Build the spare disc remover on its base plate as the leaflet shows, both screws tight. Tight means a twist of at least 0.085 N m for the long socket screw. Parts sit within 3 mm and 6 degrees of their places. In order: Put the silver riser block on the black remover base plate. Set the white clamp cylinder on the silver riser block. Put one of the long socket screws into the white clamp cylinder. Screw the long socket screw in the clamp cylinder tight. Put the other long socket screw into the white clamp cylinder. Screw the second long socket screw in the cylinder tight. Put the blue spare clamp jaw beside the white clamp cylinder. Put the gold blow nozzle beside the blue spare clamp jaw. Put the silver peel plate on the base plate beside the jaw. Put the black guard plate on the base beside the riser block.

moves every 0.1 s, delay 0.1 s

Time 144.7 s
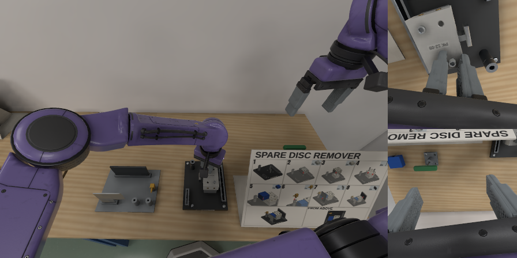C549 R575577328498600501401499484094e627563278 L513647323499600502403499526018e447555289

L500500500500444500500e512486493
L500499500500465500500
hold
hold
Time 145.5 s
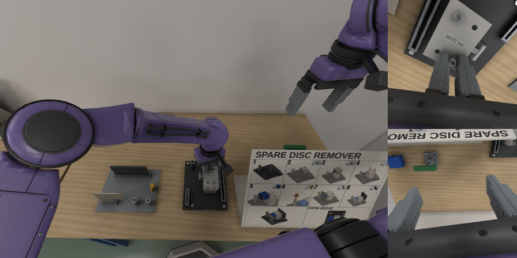C549 R575576328498600501401499484094e627563278 L514646323499600502406499466012e450551287

L500500500500500500497
L500500500500500500497
L500500500
hold
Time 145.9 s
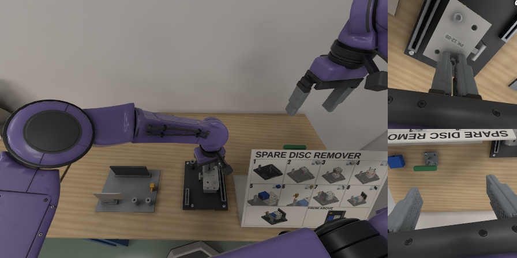C549 R575576328498600501401499484094e627563278 L514646323498600501406499467009e450551287

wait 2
L500500500500522500500
L501500500500544500500
L500500500500563500500e484520509
L500500500500567500500
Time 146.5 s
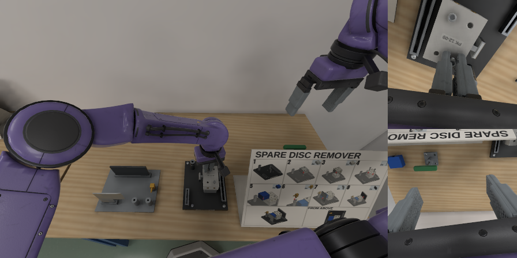C549 R575576328498600501401499484094e627563278 L513646323499600502400499495009e447554289

L500500500500568500500e483525509
L500499500500568500500
L500499500499568500500e486525506
L500499500499568500500
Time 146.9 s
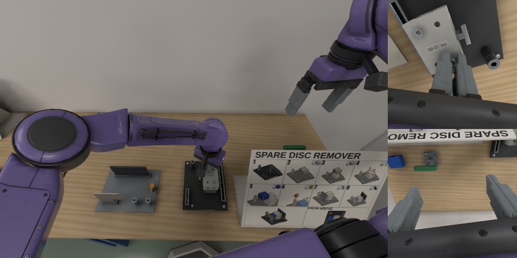C549 R575577328498600501401499484094e627563278 L514647323500600502427499568009e442562291

L500499500500568500500e489523504
L500499500500568499500
L500499500500568499500e491524503
L500499501500568500500
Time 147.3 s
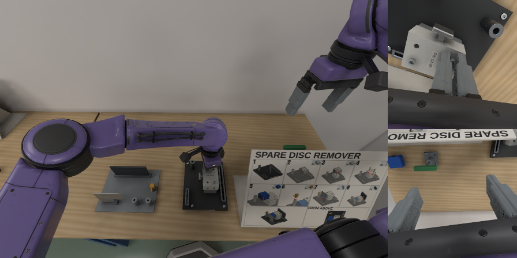C549 R575577328498600501401499484094e627563278 L514647324502600501498499600009e439570293

L500499501500568500500e493523501
L500499501500568500500
L500499501500568500500e495523500
L500499501500568499500
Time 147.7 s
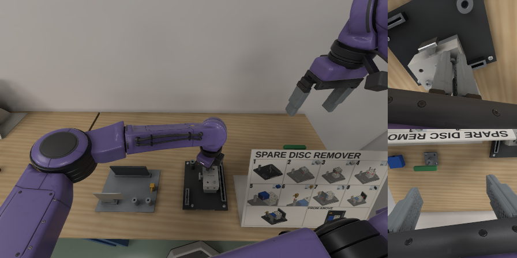C549 R575576328498600501401499484094e627563278 L515646324501600498571500571009e438577293

L500500501500568499500e495521499
L500500501500568499500e495521498
L500500501501568499500
L499500500501568499500e497520498
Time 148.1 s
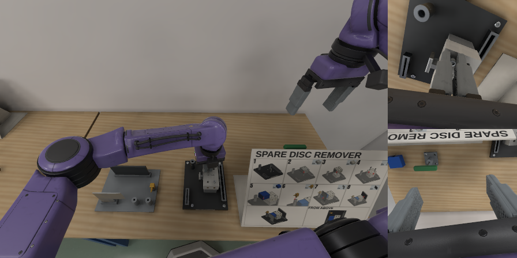C549 R575576328498600501401499484094e627562278 L515646323501600497600500509009e437582293

L499500500501568500500
L500500500500568500500e500520497
L500500500500568500500
L500500500500564500500e501520496
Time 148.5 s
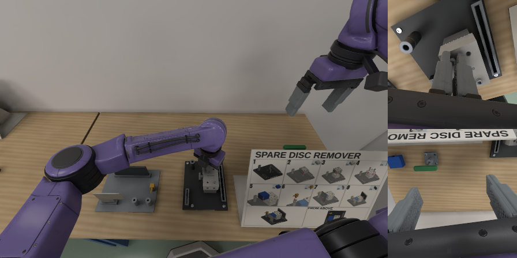C549 R575577328498600501401499484094e627563278 L514647322499600498569499427009e436590292

L500500500500546500500
hold
hold
hold
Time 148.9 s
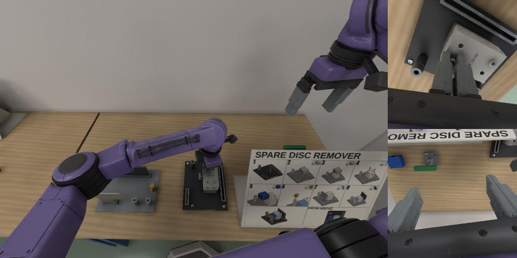C549 R575577328498600501401499484094e627563278 L514647322498600499526499403009e437594291

hold
L500500500500500499509
hold
hold
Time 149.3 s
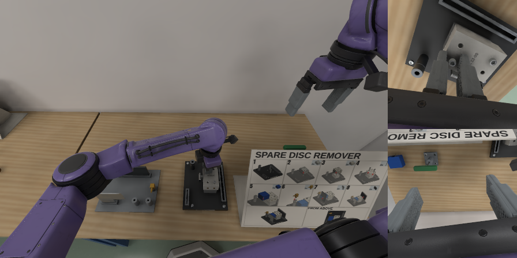C549 R575577328498600501401499484094e627563278 L514647322499600499525499403018e436594291

hold
L500500500500497500500
L500499500500491500500
L500499500500477501500
L500499500500459501500e500489502
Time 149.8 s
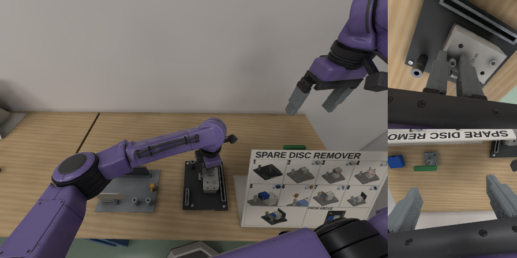C549 R575577328498600501401499484094e627563278 L514647323499600499530499405018e436593291

L501500500500444500500
L500500500500436500500e499486502
L500500500500434500500
L499500500500434500500e500484502
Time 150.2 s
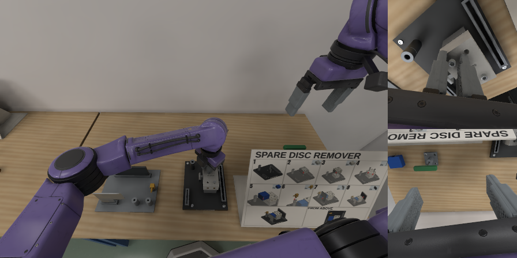C549 R575577328498600501401499484094e627563278 L515647323499600498581499441018e436588292

L500500500500434500500
L500500499500434500500e502482502
L500500499500433500500
L500500500500433500500e501482500
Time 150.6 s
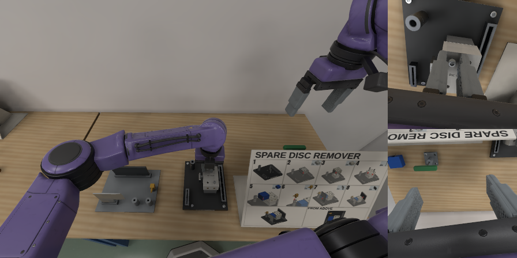C549 R575577328498600501401499484094e627563278 L515647323501600498599499515018e437581293

L500499500500433500500
L500499500500434500500e504482500
L500499500500434500500
L500499500500434500500e505481499
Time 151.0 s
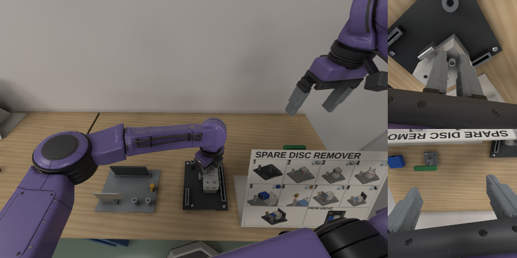C549 R575577328498600501401499484094e627563278 L515647324502600500560499580018e438574293

L500499500500433500500
L500499500500433500500e507481498
L500499500500433500500
L500500500500434500500
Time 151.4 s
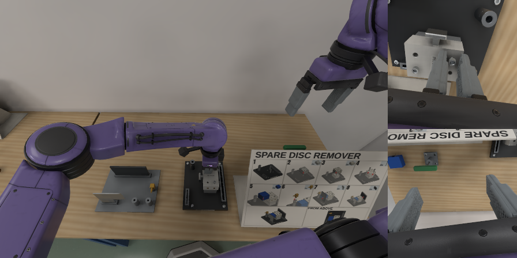C549 R575577328498600501401499484094e627563278 L514646324501600501485499599018e440567292

L499500500500434500500e510478496
L500500500500434500500
L499500500500433499500e510480495
L499500500500434499500
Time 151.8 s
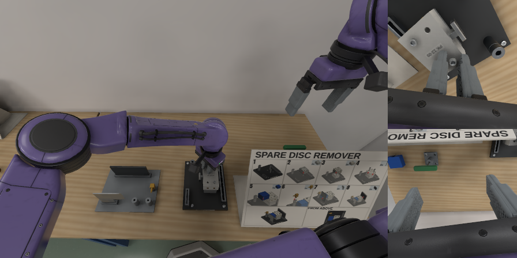C549 R575577328498600501401499484094e627563278 L514647323500600502420499560018e444559291

L499500499500434500500e511481493
L500499499500434500500
L500499499500445500500
L500499500500466500500
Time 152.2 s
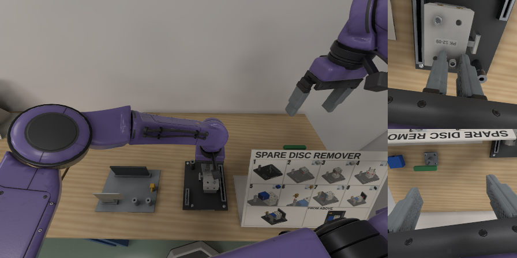C549 R575577328498600501401499484094e627563278 L514647323499600502401499487018e449552288

hold
hold
L499500501500500500496
hold
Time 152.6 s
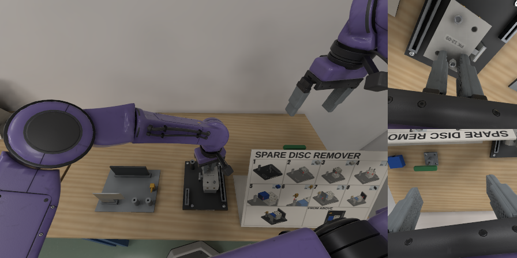C549 R575577328498600501401499484094e627563278 L514647322498600501406499467016e450551287

L500500500500500500496
hold
L500500499500500499497
hold
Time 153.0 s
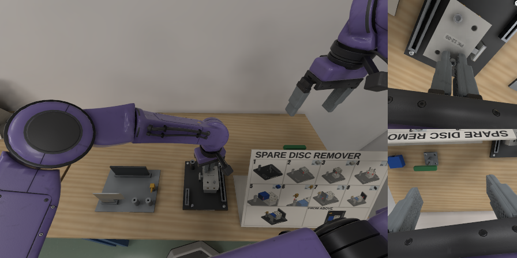C549 R575577328498600501401499484094e627563278 L514647323498600502406499467010e450551287

hold
hold
hold
hold
L501500500500522500500
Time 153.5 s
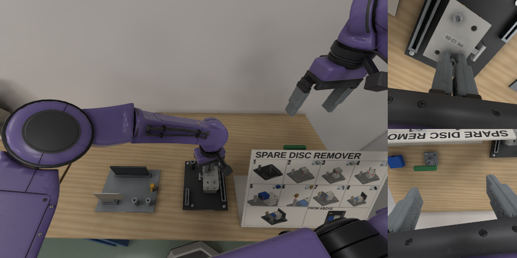C549 R575577328498600501401499484094e627563278 L514647323499600502406500467009e450551287

L501500500500544500500e489516507
L501500500500563500500
L501499500500567500500e484526510
L501499500500569500500
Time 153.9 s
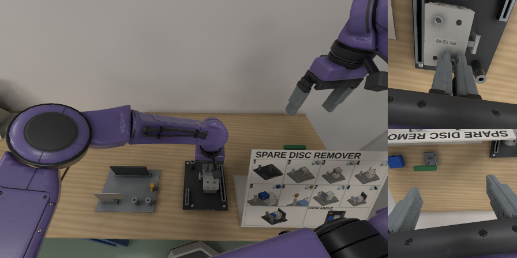C549 R575576328498600501401499484094e627563278 L514646323500600502401499515009e447555289

L501499500500569500500
L500499500500569500500e487524506
L500500500500568500500
L500500500500568499500e488526505
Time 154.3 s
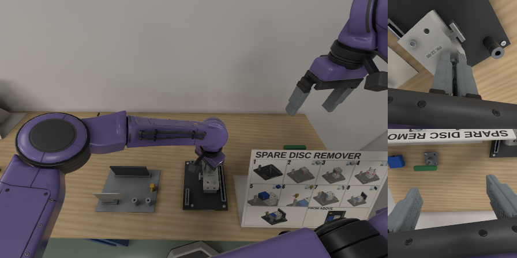C549 R575576328498600501401499484094e627563278 L514646323501600502450499587009e441564292

L501500500500568499500
L501500500500568500500e493525503
L500500500500568500500
L500500500500568500500e495524502
